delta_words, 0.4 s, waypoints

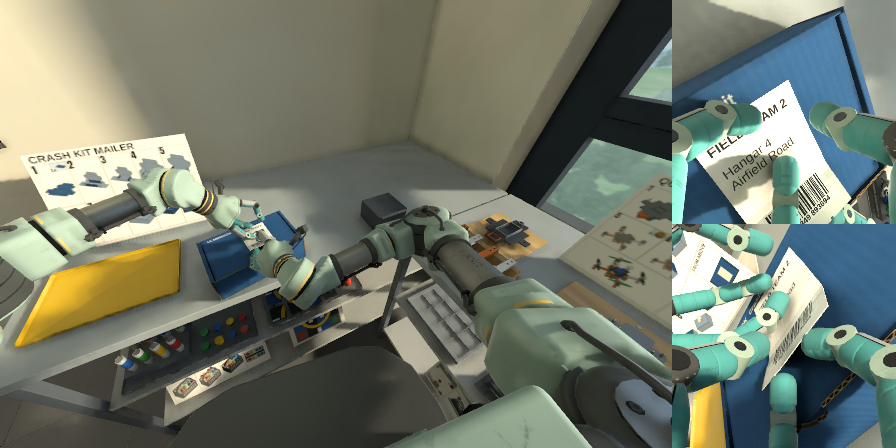R -199 455 414, -59 36 73, 21 93 -29, 24, tips 0 -19 146, 19 10 146, -18 10 146. L -242 455 495, 43 81 40, 59 -58 56, 35, tips 0 26 147, 21 -13 146, -24 -12 147. Base. Head -17 42. Camera 1406, 0 67 74, 100 0 0

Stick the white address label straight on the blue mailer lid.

R right 25 up 7 near 23 ccw 1 close 1t500500500i499500500m500500500 L left 1 down 9 near 1 tipaway 0 open 15t500501499i510491504m497488502 B500500500
